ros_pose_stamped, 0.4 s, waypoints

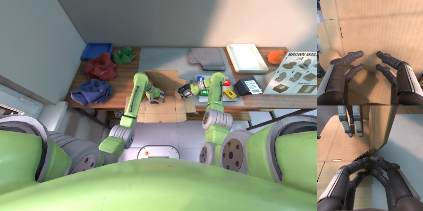R 530 -161 38, 3 76 -65, 100 -2 2, 0, tips 18 -4 145, 18 4 146, -18 5 146, -18 -4 145. L 481 -9 26, 1 -42 -91, -1 91 -42, 29, tips 19 22 146, 18 -23 147, -18 -23 147, -18 23 147. Base. Head 0 64. Camera 93 -1 730, 44 0 -90, 0 -100 0
right_pose: {position: {x: 0.5303, y: -0.1610, z: 0.0381}, orientation: {x: -0.644, y: -0.640, z: -0.306, w: 0.288}}
right_gripper: {position: 0.0000}
right_thumb: {thumb_x: 0.0180, thumb_y: -0.0044, thumb_z: 0.1451}
right_index: {index_x: 0.0184, index_y: 0.0043, index_z: 0.1457}
right_middle: {middle_x: -0.0184, middle_y: 0.0046, middle_z: 0.1457}
right_ring: {ring_x: -0.0184, ring_y: -0.0043, ring_z: 0.1454}
left_pose: {position: {x: 0.4811, y: -0.0094, z: 0.0257}, orientation: {x: -0.006, y: 0.977, z: -0.214, w: 0.002}}
left_gripper: {position: 0.0287}
left_thumb: {thumb_x: 0.0186, thumb_y: 0.0216, thumb_z: 0.1462}
left_index: {index_x: 0.0184, index_y: -0.0231, index_z: 0.1466}
left_middle: {middle_x: -0.0184, middle_y: -0.0229, middle_z: 0.1466}
left_ring: {ring_x: -0.0184, ring_y: 0.0230, ring_z: 0.1466}
base: {forward: 0.0000, left: 0.0000, turn_left: 0.000}
head: {pan: 0.001, tilt: 1.116}

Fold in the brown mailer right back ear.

right_pose: {position: {x: 0.5153, y: -0.1460, z: 0.0431}, orientation: {x: -0.643, y: -0.640, z: -0.305, w: 0.290}}
right_thumb: {thumb_x: 0.0182, thumb_y: 0.0273, thumb_z: 0.1219}
right_index: {index_x: 0.0184, index_y: -0.0394, index_z: 0.1080}
right_middle: {middle_x: -0.0184, middle_y: -0.0391, middle_z: 0.1089}
right_ring: {ring_x: -0.0184, ring_y: 0.0391, ring_z: 0.1078}
left_pose: {position: {x: 0.4791, y: -0.0099, z: 0.0179}, orientation: {x: -0.006, y: 0.977, z: -0.214, w: 0.003}}
left_gripper: {position: 0.0406}
left_thumb: {thumb_x: 0.0174, thumb_y: 0.0343, thumb_z: 0.1493}
left_index: {index_x: 0.0184, index_y: -0.0232, index_z: 0.1466}
left_middle: {middle_x: -0.0184, middle_y: -0.0232, middle_z: 0.1466}
left_ring: {ring_x: -0.0184, ring_y: 0.0269, ring_z: 0.1475}
base: {forward: -0.0003, left: 0.0000, turn_left: 0.000}
